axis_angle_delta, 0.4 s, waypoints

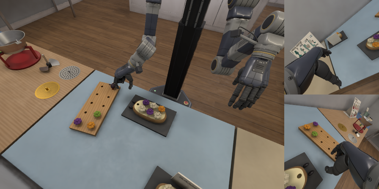R 522 -170 108, 11 7 -99, 43 -90 -1, 31, tips 15 14 125, 15 77 125, 6 43 74, -10 40 66, -21 39 59. L 470 296 269, 0 0 -100, -100 0 0, 96, tips 15 12 123, 21 -106 124, 4 -106 125, -13 -107 122, -28 -104 102. Base. Camera 926 132 663, -57 -27 -78, -45 89 2

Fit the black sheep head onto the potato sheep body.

right position: -2.9 -7.6 -1.0; rotation: 0.13 -0.32 -0.94 11.7; gripper: 2.2; thumb: 0.1 0.6 0.0; index: 0.1 -0.5 -0.1; middle: 0.0 0.0 0.0; ring: 0.0 0.0 -0.1; little: 0.1 0.0 0.0
left position: 0.0 0.0 0.0; rotation: 0.63 -0.77 0.05 0.1
base: 0.0 0.0 0.0
